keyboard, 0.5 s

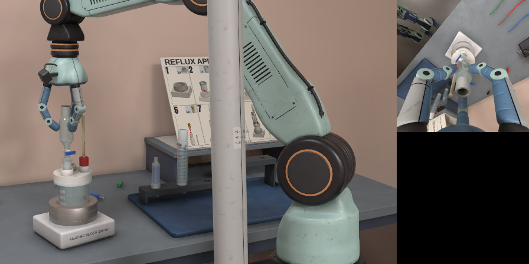R -284 255 1221, 0 100 -2, -72 2 69, 26, tips 0 -21 146, 19 11 146, -18 10 146. Base. Camera 1403, 1 21 98, 100 -3 0

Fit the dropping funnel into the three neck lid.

> f7 s1 x15
